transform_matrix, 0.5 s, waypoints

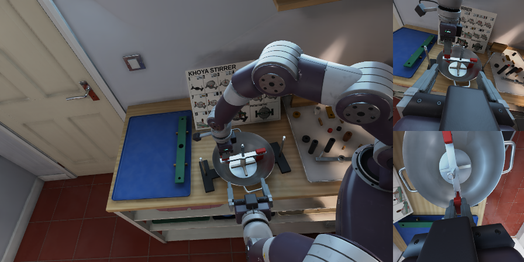R 485 -274 156, 0 0 -100, -44 90 0, 15. L 381 -131 228, 29 -87 -40, -95 -32 0, 94. Base. Camera 338 150 937, 29 -52 -80, -95 -27 -18
right matrix: -0.897 -0.442 -0.001 0.485 -0.442 0.897 -0.004 -0.274 0.003 -0.003 -1.000 0.156; gripper: 0.015
left matrix: 0.125 -0.948 0.293 0.381 -0.381 -0.318 -0.868 -0.131 0.916 -0.003 -0.401 0.228; gripper: 0.094
base: 0.000 0.000 0.000

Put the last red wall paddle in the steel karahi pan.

right matrix: -0.893 -0.451 -0.006 0.485 -0.451 0.893 0.000 -0.273 0.005 0.003 -1.000 0.147; gripper: 0.000
left matrix: 0.124 -0.948 0.293 0.381 -0.381 -0.318 -0.868 -0.131 0.916 -0.004 -0.401 0.228
base: 0.000 0.000 0.001
